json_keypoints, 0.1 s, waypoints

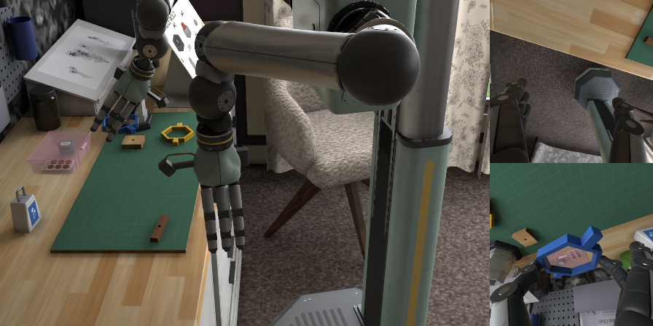R 559 -228 163, 42 -21 -88, 51 86 3, 86, tips 0 -54 145, 23 91 138, 0 49 146, -23 91 138. L 379 341 215, 0 0 -100, 0 -100 0, 126, tips 0 76 145, 23 -74 147, 0 -74 147, -23 -74 147. Base. Camera 470 1270 841, -13 -86 -49, -99 17 -3
{"right": {"points": [508.1, -202.8, 269.2, 531.8, -274.0, 161.7, 585.3, -182.8, 165.1], "thumb": [0.0, -54.0, 144.6], "index": [23.0, 90.6, 138.4], "middle": [0.0, 49.5, 146.3], "ring": [-23.0, 90.7, 138.2]}, "left": {"points": [379.0, 341.4, 334.8, 378.7, 268.2, 214.8, 378.6, 414.3, 214.7], "thumb": [0.0, 75.7, 144.9], "index": [23.0, -74.1, 146.5], "middle": [0.0, -74.1, 146.5], "ring": [-23.0, -74.1, 146.5]}, "base": [0.0, 0.0, 0.000]}

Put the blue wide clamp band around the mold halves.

{"right": {"points": [504.1, -227.0, 275.1, 532.1, -291.3, 167.9, 576.9, -213.5, 170.6], "thumb": [0.0, -49.7, 144.8], "index": [23.0, 90.3, 138.3], "middle": [0.0, 42.9, 146.4], "ring": [-23.0, 90.3, 137.9]}, "left": {"points": [378.7, 340.5, 334.5, 378.4, 267.5, 214.5, 378.4, 413.6, 214.6]}, "base": [0.1, 0.1, 0.001]}
